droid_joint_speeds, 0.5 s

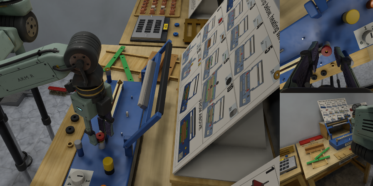R joints 91 91 -72 98 93 -108 36, 598 -351 113, 1 0 -100, -49 -87 -1, 36. Torso joints 612. Base. Camera 793 -821 660, -13 76 -64, 99 14 -4

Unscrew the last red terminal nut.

[0.00, 0.00, 0.00, 0.00, 0.00, 0.00, 0.00, 0.99, 0.000, 0.000, 0.000, 0.000]
